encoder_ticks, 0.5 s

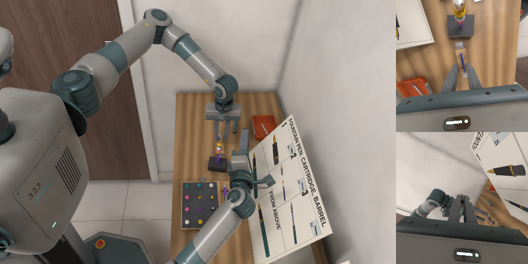R joints 41 -10 -51 78 91 -39 -164, 542 390 226, -3 100 0, 28 1 -96, 9. L joints 92 81 -112 114 -99 71 133, 451 515 59, 0 1 -100, -99 -16 0, 26. Torso joints 729. Base. Camera 513 -307 978, -13 66 -74, 98 20 1
2510,1929,1465,2930,3081,1599,182,9,3092,2974,769,3340,921,2856,3564,26,729,0,0,2048

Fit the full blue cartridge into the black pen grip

2510,1928,1466,2930,3082,1599,179,0,3085,2971,770,3344,923,2850,3610,26,729,0,0,2048
